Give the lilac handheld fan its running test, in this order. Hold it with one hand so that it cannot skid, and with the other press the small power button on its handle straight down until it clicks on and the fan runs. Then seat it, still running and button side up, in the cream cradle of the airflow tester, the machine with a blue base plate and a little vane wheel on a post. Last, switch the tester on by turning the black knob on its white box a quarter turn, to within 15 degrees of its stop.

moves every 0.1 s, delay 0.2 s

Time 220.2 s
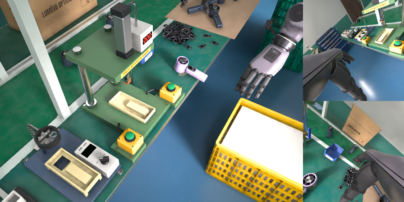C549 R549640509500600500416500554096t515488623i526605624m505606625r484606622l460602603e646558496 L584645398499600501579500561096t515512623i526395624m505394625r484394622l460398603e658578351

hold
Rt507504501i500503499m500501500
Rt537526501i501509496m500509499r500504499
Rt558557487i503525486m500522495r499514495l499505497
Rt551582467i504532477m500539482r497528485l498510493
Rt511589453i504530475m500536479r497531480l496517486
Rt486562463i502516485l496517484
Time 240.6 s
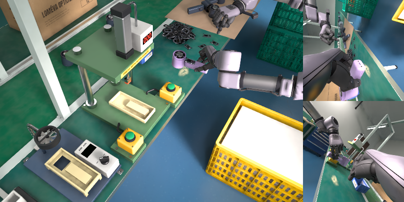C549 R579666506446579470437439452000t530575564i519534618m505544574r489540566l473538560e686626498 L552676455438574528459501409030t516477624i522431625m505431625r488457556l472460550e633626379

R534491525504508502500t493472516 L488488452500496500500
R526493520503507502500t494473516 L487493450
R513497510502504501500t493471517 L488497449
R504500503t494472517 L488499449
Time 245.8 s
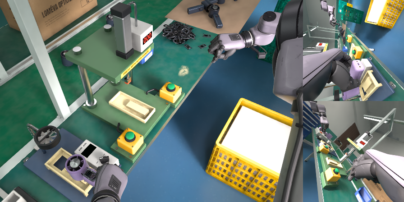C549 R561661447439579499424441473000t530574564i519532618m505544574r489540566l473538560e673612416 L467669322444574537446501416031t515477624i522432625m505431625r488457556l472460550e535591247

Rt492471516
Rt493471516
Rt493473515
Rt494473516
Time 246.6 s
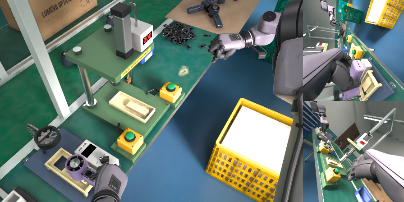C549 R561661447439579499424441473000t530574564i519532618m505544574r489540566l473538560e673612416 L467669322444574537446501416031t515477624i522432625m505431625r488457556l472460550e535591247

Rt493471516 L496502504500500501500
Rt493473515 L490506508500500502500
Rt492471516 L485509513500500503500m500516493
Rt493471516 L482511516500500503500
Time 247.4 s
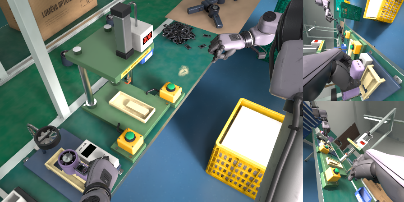C549 R561661447439579499424441473000t530574564i519532618m505544574r489540566l473538560e673612416 L458675330440571536447498416030t515477624i522432625m505431625r488457556l472460550e534602257

Rt492471516 L478513517
Rt494472517 L482512513
Rt494473516 L485510510498500500500
Rt493473515 L488508508498500499500
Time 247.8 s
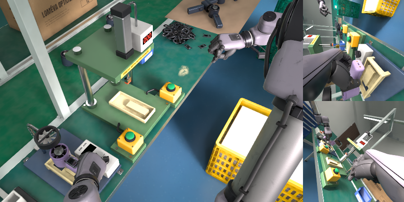C549 R561661447439579499424441473000t530574564i519532618m505544574r489540566l473538560e673612416 L447681339437569537447496416030t515477624i522432625m505431625r488457556l472460550e527612274

L492504505
Rt494473516
Rt492471516
Rt493473515
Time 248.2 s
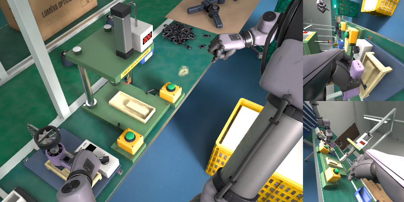C549 R561661447439579499424441473000t530574564i519532618m505544574r489540566l473538560e673612416 L444684341438570535446495416030t515477624i522432625m505431625r488457556l472460550e524614279

hold
Rt492471516
Rt493471516
Rt493473515
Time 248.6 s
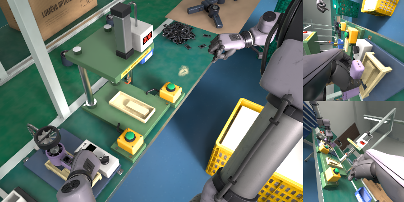C549 R561661447439579499424441473000t530574564i519532618m505544574r489540566l473538560e673612416 L444684341438570535446495416030t515477624i522432625m505431625r488457556l472460550e524613279

Rt494473516
Rt492471516
Rt493473515
hold
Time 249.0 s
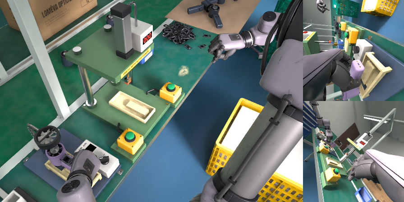C549 R561661447439579499424441473000t530574564i519532618m505544574r489540566l473538560e673612416 L444684341438570535446495416030t515477624i522432625m505431625r488457556l472460550e524613279

Rt492471516
Rt493471516
Rt493473515
Rt494473516
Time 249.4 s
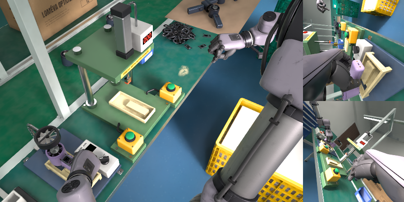C549 R561661447439579499424441473000t530574564i519532618m505544574r489540566l473538560e673612416 L444684341438570535446495416030t515477624i522432625m505431625r488457556l472460550e524613279

Rt492471516
Rt493473515
hold
Rt492471516
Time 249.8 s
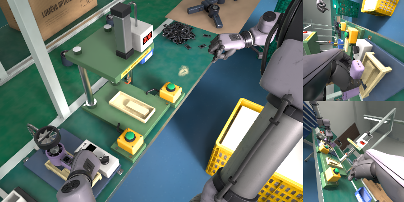C549 R561661447439579499424441473000t530574564i519532618m505544574r489540566l473538560e673612416 L444684341438570535446495416030t515477624i522432625m505431625r488457556l472460550e524613279

Rt493471516
Rt493473515
Rt494473516
Rt492471516
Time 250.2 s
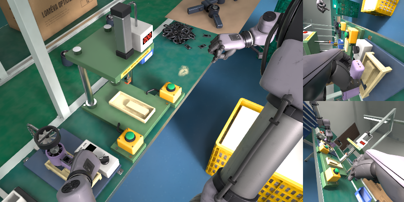C549 R561661447439579499424441473000t530574564i519532618m505544574r489540566l473538560e673612416 L444684341438570535446495416030t515477624i522432625m505431625r488457556l472460550e524613279

Rt493473515
hold
Rt492471516
Rt493471516
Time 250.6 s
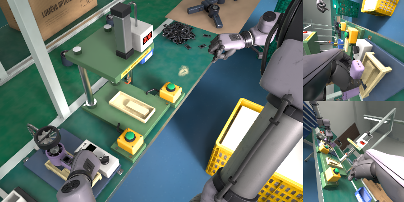C549 R561661447439579499424441473000t530574564i519532618m505544574r489540566l473538560e673612416 L444684341438570535446495416030t515477624i522432625m505431625r488457556l472460550e524613279

Rt493473515
Rt494473516 L498504500499500500500
Rt492471516 L497509501498500499500
Rt493473515 L497511501498500499500
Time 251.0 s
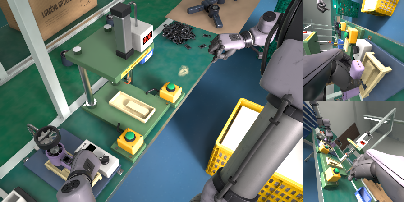C549 R561661447439579499424441473000t530574564i519532618m505544574r489540566l473538560e673612416 L444684341438570535446495416030t515477624i522432625m505431625r488457556l472460550e524613279

L499511501
Rt492471516 L500509500
Rt493471516 L500508500
Rt493473515 L500506500
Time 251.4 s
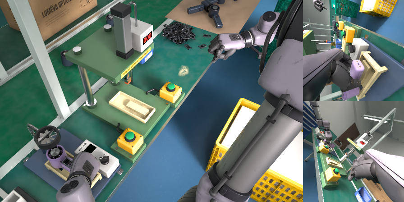C549 R561661447439579499424441473000t530574564i519532618m505544574r489540566l473538560e673612416 L443689341439572534446494416030t515477624i522432625m505431625r488457556l472460550e523615284

Rt494473516 L500504500
Rt492471516 L500503500
Rt493473515 L500503500
hold
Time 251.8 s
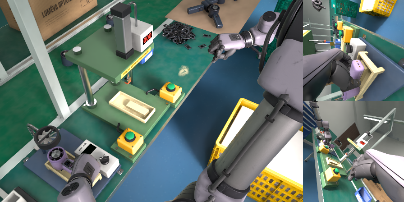C549 R561661447439579499424441473000t530574564i519532618m505544574r489540566l473538560e673612416 L443691341439572534446494416030t515477624i522432625m505431625r488457556l472460550e522615285

Rt492471516 Li499515496
Rt493471516
Rt493473515
Rt494473516
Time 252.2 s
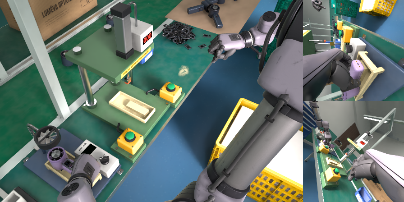C549 R561661447439579499424441473000t530574564i519532618m505544574r489540566l473538560e673612416 L443691341439571534446494416030t515477624i522432625m505431625r488457556l472460550e522615285

Rt492471516
Rt493473515
hold
Rt492471516
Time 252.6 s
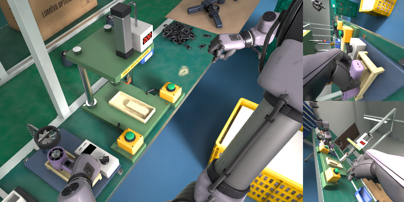C549 R561661447439579499424441473000t530574564i519532618m505544574r489540566l473538560e673612416 L443691341439571534446494416030t515477624i522432625m505431625r488457556l472460550e522615285

Rt493471516
Rt493473515
Rt494473516
Rt492471516
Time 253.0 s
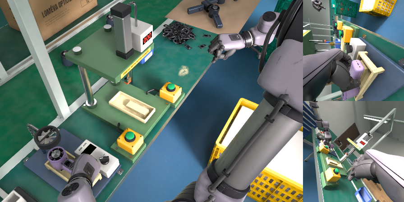C549 R561661447439579499424441473000t530574564i519532618m505544574r489540566l473538560e673612416 L443691341439571534446494416030t515477624i522432625m505431625r488457556l472460550e522615285

Rt493473515 L500503500t504472491i499513496m500514494
Lt502487497i500506499m500507498
Rt492471516 L500502500t500501500i500500501m500500501
Rt493471516 Li500499500m500499500
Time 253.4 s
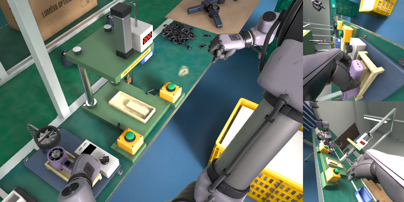C549 R561661447439579499424441473000t530574564i519532618m505544574r489540566l473538560e673612416 L443691341439571534446494416030t515477624i522432625m505431625r488457556l472460550e522615285

Rt493473515 L500501499
Rt494473516 L500499500t501500500i500499499m500499499
Rt492471516 L501498499t500501500i500498500m500498500
Rt493473515 L502490498500498498500t500505500i501494500m500495500r500501502l500501501
